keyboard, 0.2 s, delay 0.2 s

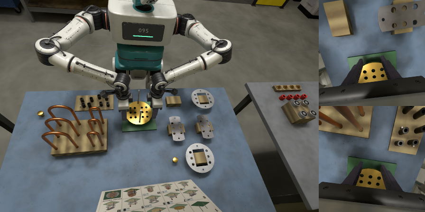R -74 825 462, 1 100 -2, -15 2 99, 61. L 85 823 485, 1 100 -2, 14 -2 -99, 61. Base. Camera 872, 12 84 53, 99 -15 0

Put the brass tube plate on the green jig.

R> a6 f5 s1 x1 L> d5 f5 w1 x1
